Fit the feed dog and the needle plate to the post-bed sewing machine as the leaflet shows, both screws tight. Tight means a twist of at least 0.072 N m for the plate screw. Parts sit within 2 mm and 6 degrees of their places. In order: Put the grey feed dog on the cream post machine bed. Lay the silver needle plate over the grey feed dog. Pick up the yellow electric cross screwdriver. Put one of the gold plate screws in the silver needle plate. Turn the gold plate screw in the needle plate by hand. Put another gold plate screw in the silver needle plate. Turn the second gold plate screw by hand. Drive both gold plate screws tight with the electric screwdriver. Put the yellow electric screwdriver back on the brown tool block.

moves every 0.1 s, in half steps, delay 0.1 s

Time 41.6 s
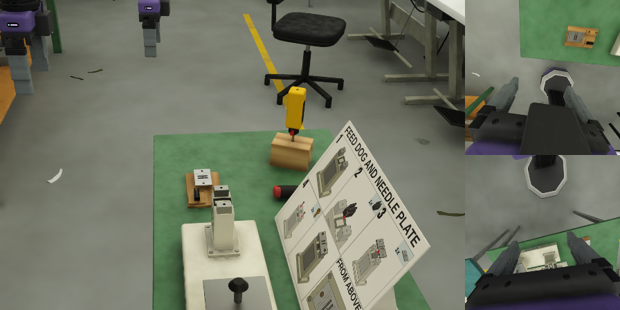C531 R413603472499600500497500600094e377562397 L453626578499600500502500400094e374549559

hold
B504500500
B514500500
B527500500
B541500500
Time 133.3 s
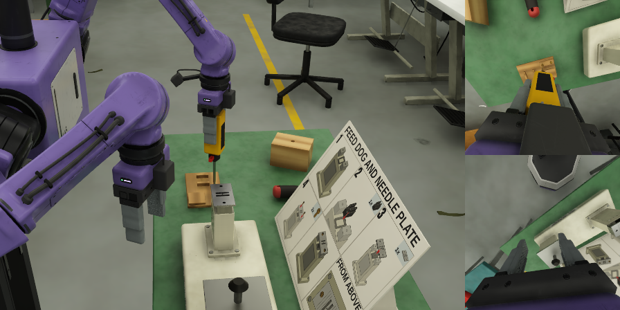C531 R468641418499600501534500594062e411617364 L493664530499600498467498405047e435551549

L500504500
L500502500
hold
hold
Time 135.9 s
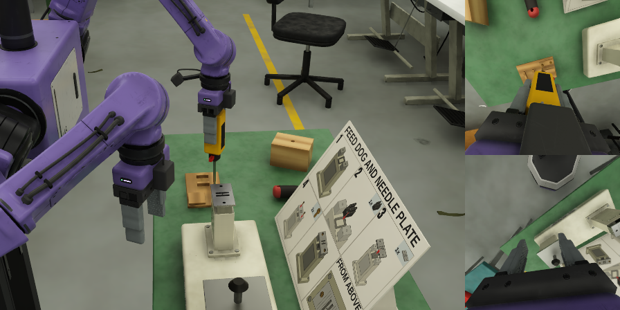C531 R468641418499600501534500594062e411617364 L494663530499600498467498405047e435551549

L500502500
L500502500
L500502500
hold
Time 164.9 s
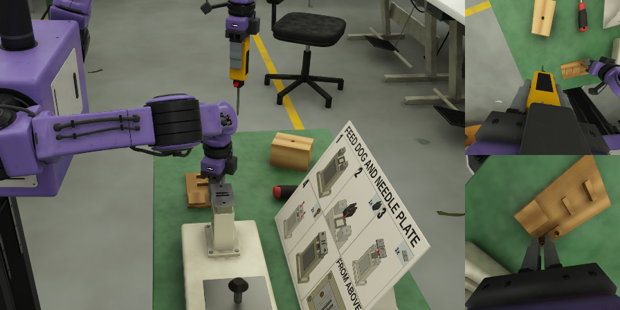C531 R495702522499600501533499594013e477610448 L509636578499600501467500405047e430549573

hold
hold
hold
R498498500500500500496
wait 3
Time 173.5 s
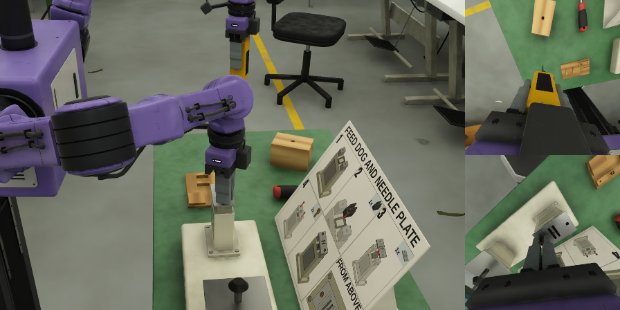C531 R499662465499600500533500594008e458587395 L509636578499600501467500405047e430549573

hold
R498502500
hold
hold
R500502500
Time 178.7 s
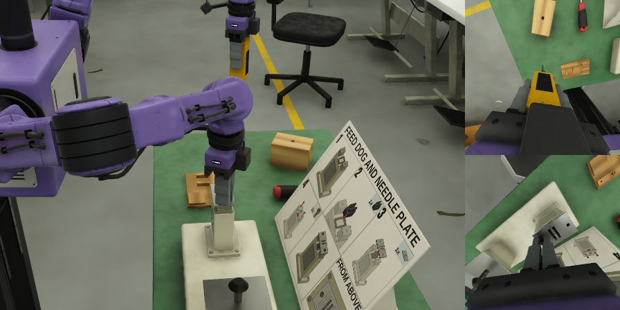C531 R499663465499600500533500594008e458587395 L508636578499600501467500405047e430549573

hold
hold
R500500500500502500500
R500500500500512500500
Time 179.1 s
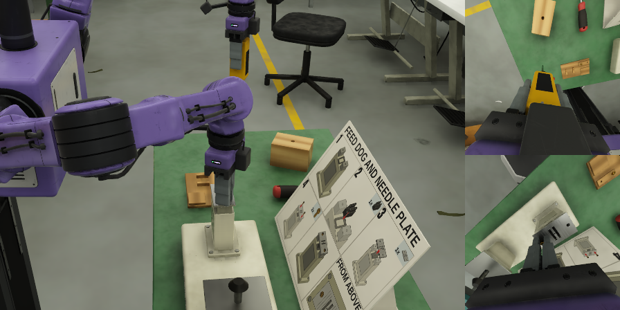C531 R499663465499600500534500594008e458587395 L508636578499600501467500405047e430549573

R500500500500524500500
R500500500500536500500
R500500500500540500500
R500500500500544498500
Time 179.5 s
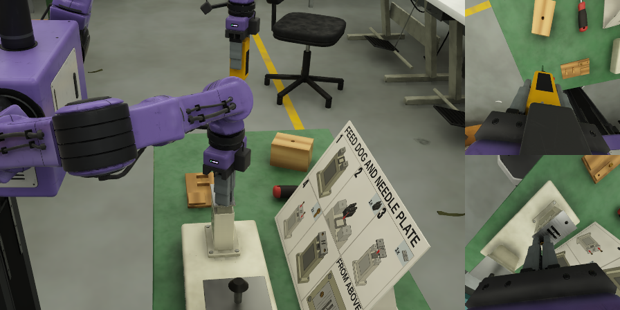C531 R499663465499600500547500588008e458587395 L508636578499600501467500405047e430549573

R500500500500544498500
R500500500500544498500
R500500500502544500500
R500500500502544500500
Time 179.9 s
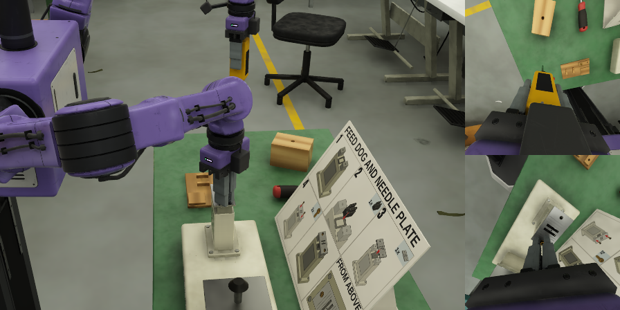C531 R499663465499600501568500573008e458588395 L508636578499600501467500405047e430549573

R500500500500544500500
R500500500500542500500
R500500500500542500500
R500500500500544500500
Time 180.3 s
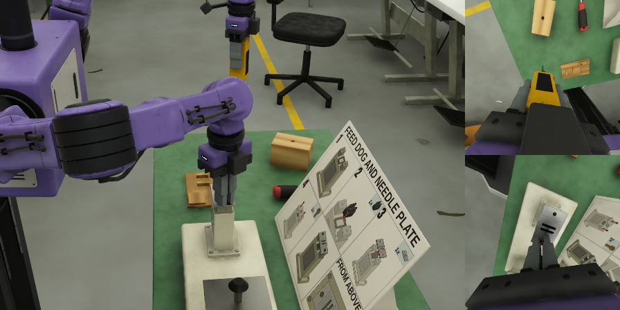C531 R499663465500600501581500558008e458588395 L508636578499600501467500405047e430549573

R500500500500544500500
R500500500500544500500
R500500500500544500500
R500500500500544500500
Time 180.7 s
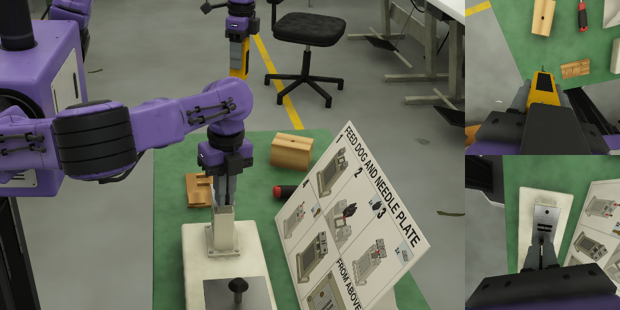C531 R499663465500600501593500537008e458588394 L508636578499600501467500405047e430549573

R500500500500542500500
R500500498500532500500
hold
hold
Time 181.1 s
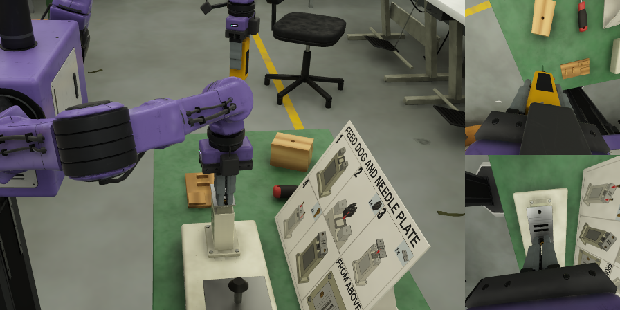C531 R499663465500600501598500519008e458589394 L508636578499600501467500405047e430549573

hold
hold
R500500498500504498500
R500500500500528498500
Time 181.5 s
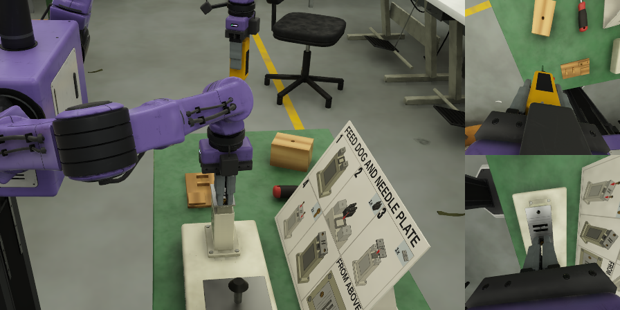C531 R499663465500600501598500518008e458589394 L508636578499600501467500405047e430549573

R500500500500560498500
R500500500500586500500
R500500500500600500500
R500500498500604500500
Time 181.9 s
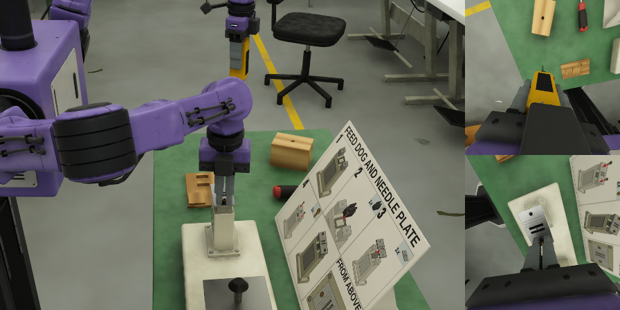C531 R499663465501600501598500482008e458589394 L508636578499600501467500405047e430549573

R500500500500606500500
R498500500500606500500
R498500500500608500500
R498500500500608500500
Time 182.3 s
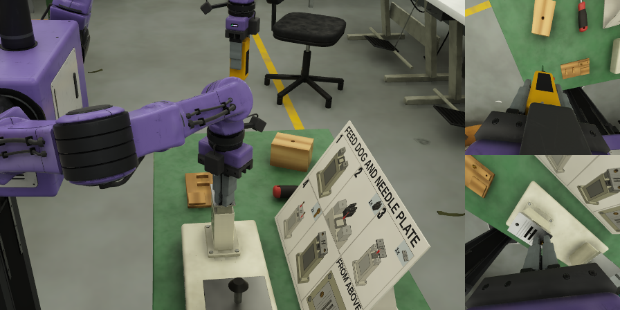C531 R500663465501600501574500432008e458590394 L509636578499600501467500406047e430549573

R498500500500608500500
R498500500500608500500
R498500500500606500500
R498500500500606500500
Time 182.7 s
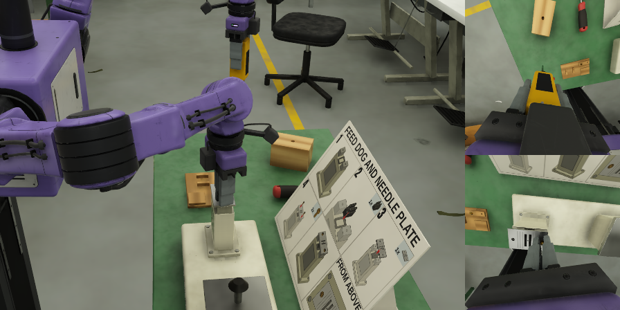C531 R500663465501600500525500403008e458591393 L509636578499600501467500405047e430549573

R498500500500606500500
R498500500500608500500
R498498500500608500500
R498498500500608500500
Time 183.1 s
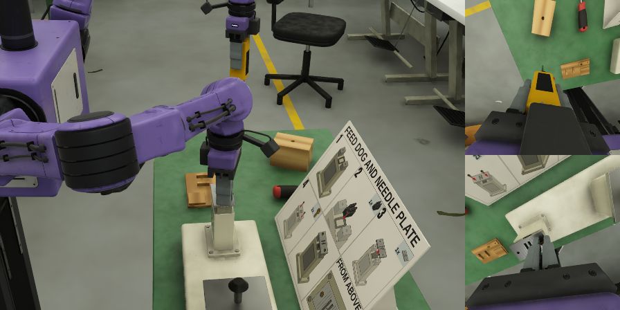C531 R500663464501600499469500405008e458592393 L509636578499600501467500405047e430549573

R498498500500608500500
R500498500500608500500
R500498500500608500500
R500498500500606500500
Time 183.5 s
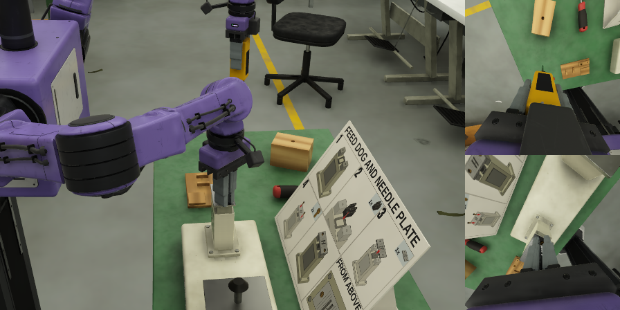C531 R499663464501600499423500437008e459593393 L509636578499600501467500405047e430549573

R500498500500606500500
R500498500500606500500
R500498500500608500500
R500498500500608500500
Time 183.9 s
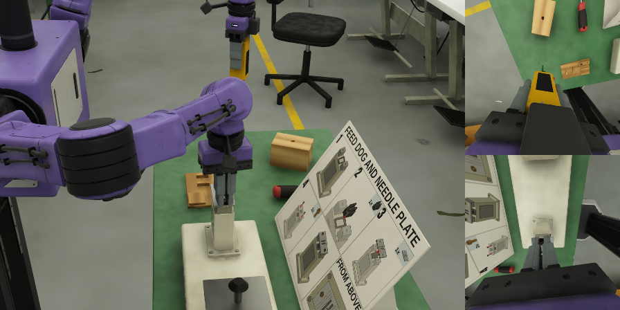C531 R499663464500600499401500488008e459594392 L508636578499600501467500406047e430549573

R500498500500608500500
R500498500500604500500
R500498500500578500500
R500498500500548500500
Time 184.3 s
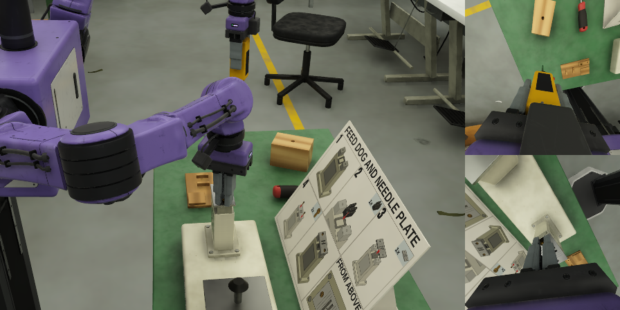C531 R499663464499600499409499541008e459595392 L509636578499600501467500405047e430549573

hold
hold
hold
hold
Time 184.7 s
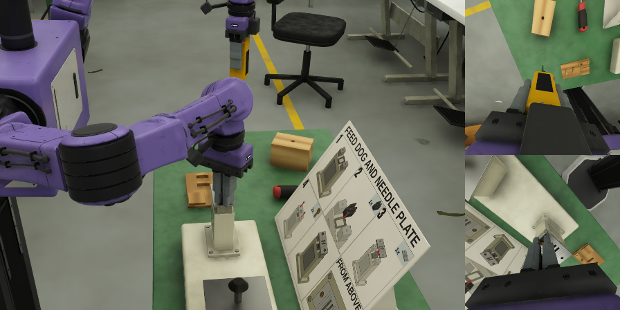C531 R499663464499600499413499549008e459596392 L508636578499600501467500405047e430549573

R500500500500500500508
hold
hold
hold
hold
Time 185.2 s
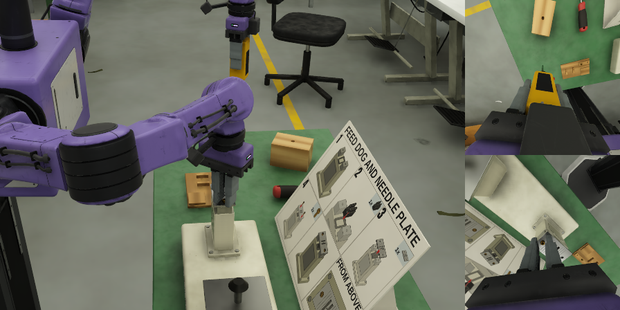C531 R499663465499600499413499549016e459596392 L509636578499600501467500405047e430549573

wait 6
R498498500500488500500
R498498500500464500500
R498500500500440500500
R498500500500422500500
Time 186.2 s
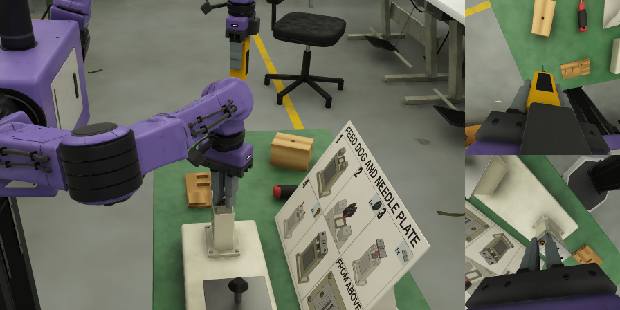C531 R499663464499600499409499541016e459595392 L509636578499600501467500405047e430549573

R500500500500416500500
R500500500500412500500
R500500498500412500500
R500500498500412500500
